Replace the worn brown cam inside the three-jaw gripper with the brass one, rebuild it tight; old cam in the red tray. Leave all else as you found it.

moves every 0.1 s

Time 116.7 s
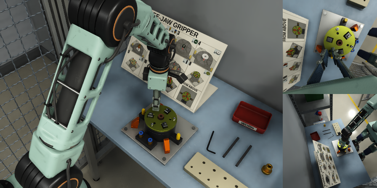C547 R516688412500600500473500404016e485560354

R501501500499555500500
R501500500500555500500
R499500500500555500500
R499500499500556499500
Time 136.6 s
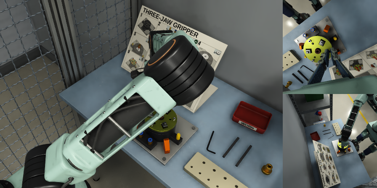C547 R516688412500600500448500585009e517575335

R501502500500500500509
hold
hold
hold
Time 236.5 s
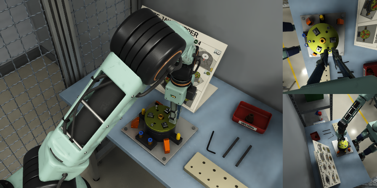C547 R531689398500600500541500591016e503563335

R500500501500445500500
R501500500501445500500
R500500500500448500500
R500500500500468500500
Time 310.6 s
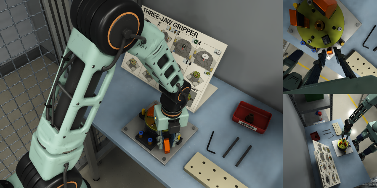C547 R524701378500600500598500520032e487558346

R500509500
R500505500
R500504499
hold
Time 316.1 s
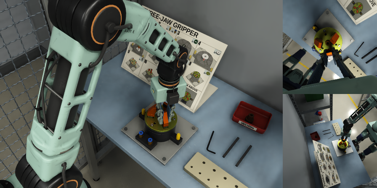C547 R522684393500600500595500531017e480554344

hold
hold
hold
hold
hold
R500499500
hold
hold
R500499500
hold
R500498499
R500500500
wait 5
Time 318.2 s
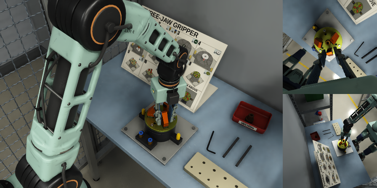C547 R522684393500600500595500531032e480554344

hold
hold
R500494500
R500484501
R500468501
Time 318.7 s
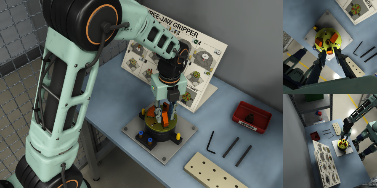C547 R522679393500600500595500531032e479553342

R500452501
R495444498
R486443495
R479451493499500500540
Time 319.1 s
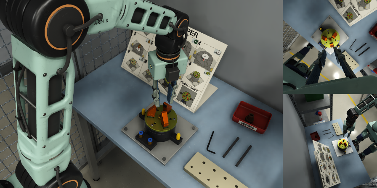C547 R518656392501600501595499531032e468548332

R475462493499500500540
R478474494499500501540
R485483495499500501540
R492491497
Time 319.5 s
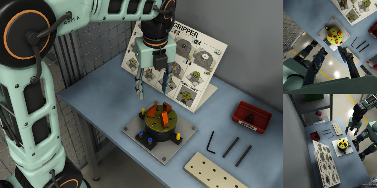C547 R510645389501600500595499531073e459545324

R497497499
hold
hold
hold
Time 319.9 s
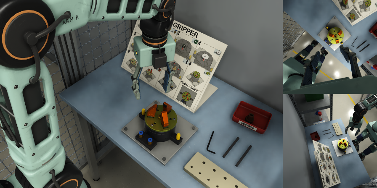C547 R509645389501600500595500531080e459545324

hold
hold
hold
hold
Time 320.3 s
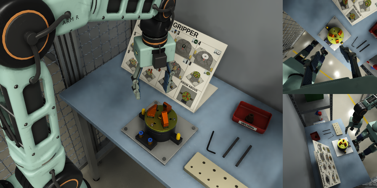C547 R509645389501600500595500531080e459545324

hold
hold
hold
hold
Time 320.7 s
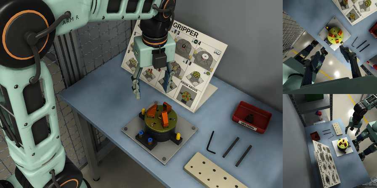C547 R509645389501600500595500531080e459545324

done
